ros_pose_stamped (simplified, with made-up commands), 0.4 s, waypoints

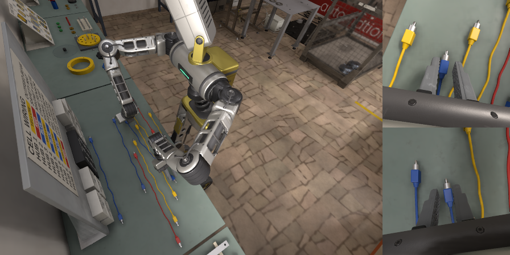R 373 -195 856, 8 -53 -85, -99 -15 0, 22. L 306 244 856, -8 53 -85, 99 15 0, 22. Base. Camera 486 563 1743, -37 -47 -80, -84 53 8
right_pose: {position: {x: 0.3731, y: -0.1947, z: 0.8555}, orientation: {x: 0.730, y: -0.625, z: 0.209, w: 0.181}}
right_gripper: {position: 0.0222}
left_pose: {position: {x: 0.3061, y: 0.2440, z: 0.8558}, orientation: {x: -0.627, y: -0.728, z: -0.180, w: 0.210}}
left_gripper: {position: 0.0222}
base: {forward: 0.0000, left: 0.0000, turn_left: 0.000}

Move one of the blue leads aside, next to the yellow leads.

right_pose: {position: {x: 0.4720, y: -0.1692, z: 0.8793}, orientation: {x: 0.797, y: -0.518, z: 0.278, w: 0.139}}
right_gripper: {position: 0.0252}
left_pose: {position: {x: 0.4464, y: 0.2596, z: 0.8789}, orientation: {x: -0.759, y: -0.574, z: -0.267, w: 0.154}}
left_gripper: {position: 0.0252}
